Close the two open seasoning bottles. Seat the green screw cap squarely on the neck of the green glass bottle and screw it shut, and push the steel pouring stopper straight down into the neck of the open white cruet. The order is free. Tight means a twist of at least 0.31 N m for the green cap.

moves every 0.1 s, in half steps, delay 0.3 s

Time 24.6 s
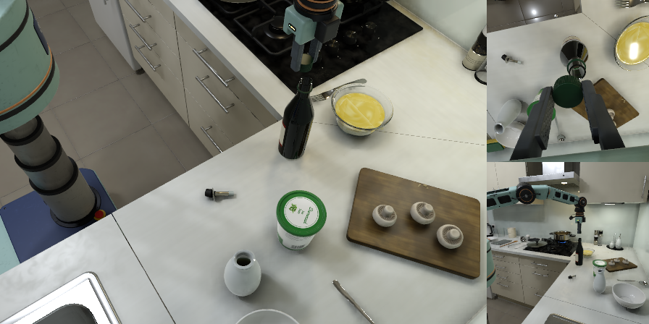C556 R530630390500600500581500558030e437559407

hold
R504520499
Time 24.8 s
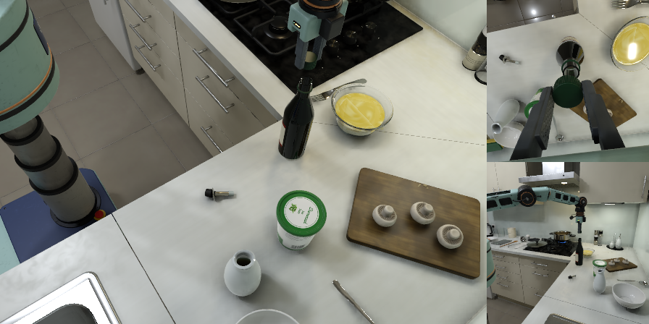C556 R531629391500600500581500558030e439561409

R508540501
R508556501
R506560500
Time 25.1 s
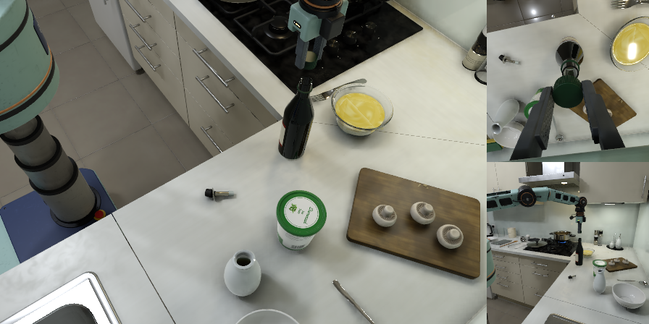C556 R531630391500600500581500558030e439562409

R503550499
R500542500
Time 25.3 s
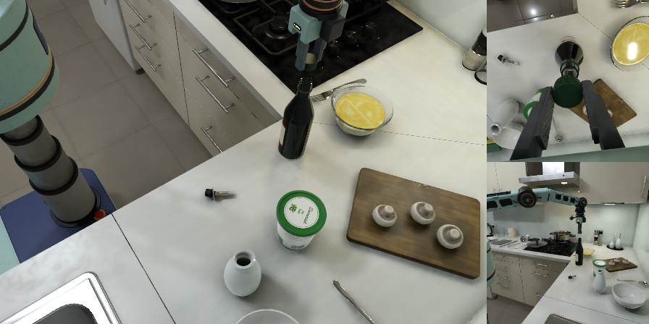C556 R531631391500600500581500558030e439564409

R500534500
R500528500
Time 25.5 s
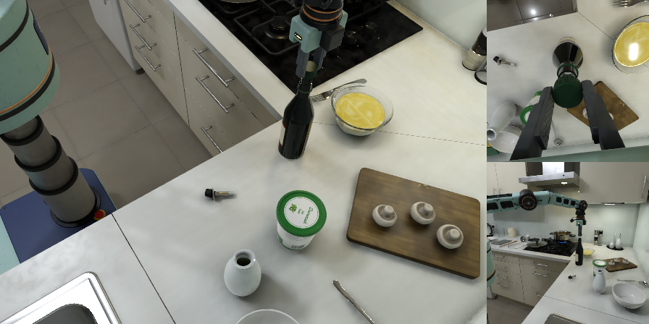C556 R532636391500600500581500558030e440567410

R500518500
hold
